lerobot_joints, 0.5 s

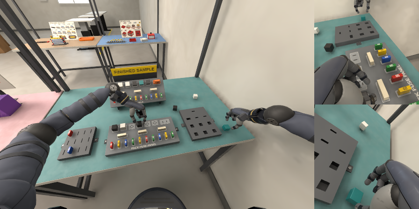R joints 72 90 -86 118 62 -46 36, 468 -404 72, 0 0 -100, 100 6 0, 25, tips 15 19 124, 15 75 125, 7 43 74, -10 40 66, -22 39 60. L joints 61 38 -64 86 111 -78 -26, 469 94 78, -50 -12 -86, -24 97 0, 10, tips 16 -29 124, 16 -65 125, 6 -44 74, -9 -41 66, -21 -39 59. Torso joints 691. Base. Head 0 45. Camera 131 0 555, 71 0 -71, 0 -100 0
{"right_j1.pos": 72.3, "right_j2.pos": 89.6, "right_j3.pos": -86.3, "right_j4.pos": 118.1, "right_j5.pos": 61.8, "right_j6.pos": -45.6, "right_j7.pos": 36.2, "right_grip.pos": 26, "right_thumb_x.pos": 15.0, "right_thumb_y.pos": 18.6, "right_thumb_z.pos": 124.2, "right_index_x.pos": 15.3, "right_index_y.pos": 74.6, "right_index_z.pos": 125.2, "right_middle_x.pos": 6.5, "right_middle_y.pos": 43.3, "right_middle_z.pos": 74.1, "right_ring_x.pos": -10.2, "right_ring_y.pos": 40.1, "right_ring_z.pos": 66.3, "right_little_x.pos": -21.5, "right_little_y.pos": 38.8, "right_little_z.pos": 59.8, "left_j1.pos": 60.8, "left_j2.pos": 38.2, "left_j3.pos": -63.7, "left_j4.pos": 86.4, "left_j5.pos": 110.6, "left_j6.pos": -78.4, "left_j7.pos": -26.3, "left_grip.pos": 10, "left_thumb_x.pos": 15.6, "left_thumb_y.pos": -29.1, "left_thumb_z.pos": 124.4, "left_index_x.pos": 15.5, "left_index_y.pos": -64.6, "left_index_z.pos": 125.5, "left_middle_x.pos": 6.3, "left_middle_y.pos": -43.8, "left_middle_z.pos": 74.3, "left_ring_x.pos": -9.5, "left_ring_y.pos": -40.5, "left_ring_z.pos": 66.2, "left_little_x.pos": -21.4, "left_little_y.pos": -39.1, "left_little_z.pos": 59.4, "t1.pos": 690.6, "forward.pos": 0.0, "left.pos": 0.0, "turn_left.pos": 0.0, "pan.pos": 0.1, "tilt.pos": 45.0}

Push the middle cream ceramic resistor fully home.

{"right_j1.pos": 72.3, "right_j2.pos": 89.6, "right_j3.pos": -86.3, "right_j4.pos": 118.1, "right_j5.pos": 61.7, "right_j6.pos": -45.6, "right_j7.pos": 36.2, "right_grip.pos": 26, "right_thumb_x.pos": 15.0, "right_thumb_y.pos": 18.5, "right_thumb_z.pos": 124.2, "right_index_x.pos": 15.3, "right_index_y.pos": 74.5, "right_index_z.pos": 125.2, "right_middle_x.pos": 6.5, "right_middle_y.pos": 43.6, "right_middle_z.pos": 73.6, "right_ring_x.pos": -10.2, "right_ring_y.pos": 40.0, "right_ring_z.pos": 66.3, "right_little_x.pos": -21.3, "right_little_y.pos": 38.7, "right_little_z.pos": 59.8, "left_j1.pos": 59.5, "left_j2.pos": 45.1, "left_j3.pos": -65.4, "left_j4.pos": 106.2, "left_j5.pos": 94.3, "left_j6.pos": -66.2, "left_j7.pos": -16.2, "left_grip.pos": 0, "left_thumb_x.pos": 14.8, "left_thumb_y.pos": -37.7, "left_thumb_z.pos": 124.4, "left_index_x.pos": 15.6, "left_index_y.pos": -55.0, "left_index_z.pos": 125.6, "left_middle_x.pos": 6.3, "left_middle_y.pos": -43.9, "left_middle_z.pos": 74.5, "left_ring_x.pos": -9.5, "left_ring_y.pos": -40.6, "left_ring_z.pos": 66.3, "left_little_x.pos": -21.0, "left_little_y.pos": -39.0, "left_little_z.pos": 58.6, "t1.pos": 690.6, "forward.pos": 0.0, "left.pos": 0.0, "turn_left.pos": 0.0, "pan.pos": 0.1, "tilt.pos": 45.0}
